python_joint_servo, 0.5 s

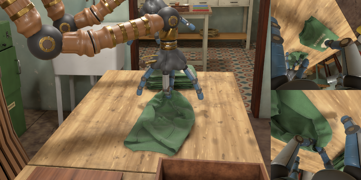R joints -13 23 -10 78 7 -98 -53, 677 -5 51, 2 8 -100, 24 97 8, 0, tips 0 -13 174, 116 0 177, 0 7 172, -116 0 177. L joints 18 16 -8 109 16 -114 -103, 655 289 202, 21 -18 -96, 20 97 -14, 89, tips 0 54 179, 144 0 159, 0 -54 179, -146 0 158. Torso joints 514. Camera 611 -1205 500, -5 94 -34, 100 4 -3
right.servo_j([-0.232, 0.402, -0.167, 1.369, 0.128, -1.713, -0.921])
right.gripper.move(0.000)
right.move_thumb(0.000, -0.013, 0.174)
right.move_index(0.116, 0.000, 0.177)
right.move_middle(0.000, 0.007, 0.172)
right.move_ring(-0.116, 0.000, 0.177)
left.servo_j([0.308, 0.275, -0.139, 1.911, 0.279, -1.987, -1.791])
left.gripper.move(0.089)
left.move_thumb(0.000, 0.054, 0.179)
left.move_index(0.144, 0.000, 0.159)
left.move_middle(0.000, -0.054, 0.179)
left.move_ring(-0.146, 0.000, 0.158)
torso.move(0.514)

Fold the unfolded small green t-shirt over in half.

right.servo_j([-0.183, 0.354, -0.119, 1.500, 0.230, -1.742, -0.981])
right.move_thumb(0.000, 0.003, 0.163)
right.move_middle(0.000, -0.015, 0.156)
left.move_index(0.147, 0.000, 0.157)
left.move_middle(0.000, -0.055, 0.178)
left.move_ring(-0.146, 0.000, 0.157)
